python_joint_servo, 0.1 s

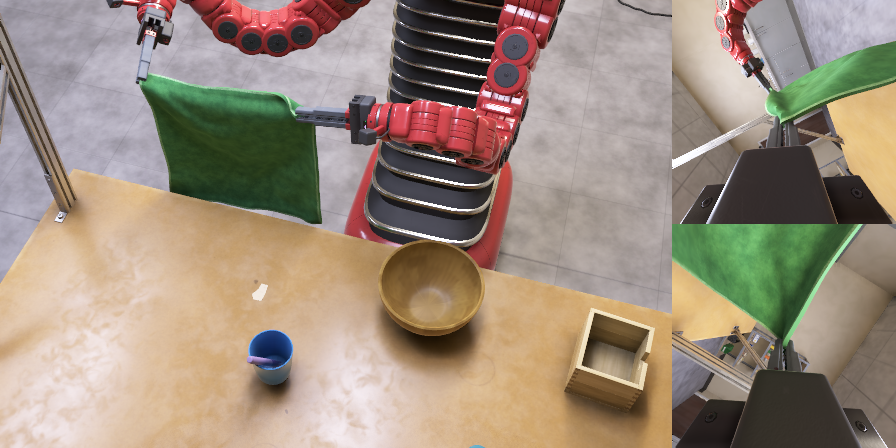R joints 82 15 -9 25 71 -35 -151, 528 -525 290, 96 23 -17, 6 44 90, 3. L joints -9 15 3 26 82 -31 -141, 537 -196 291, 0 -98 -18, 34 17 -92, 3. Torso joints 546. Camera 1541 177 1409, -56 -17 -81, -29 96 0
right.servo_j([1.435, 0.261, -0.156, 0.436, 1.241, -0.607, -2.634])
right.gripper.move(0.003)
left.servo_j([-0.159, 0.263, 0.044, 0.449, 1.430, -0.540, -2.469])
left.gripper.move(0.003)
torso.move(0.546)

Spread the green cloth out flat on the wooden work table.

right.servo_j([1.264, 0.232, -0.095, 0.457, 1.107, -0.574, -2.626])
right.gripper.move(0.000)
left.servo_j([-0.237, 0.239, 0.112, 0.455, 1.318, -0.503, -2.444])
left.gripper.move(0.000)
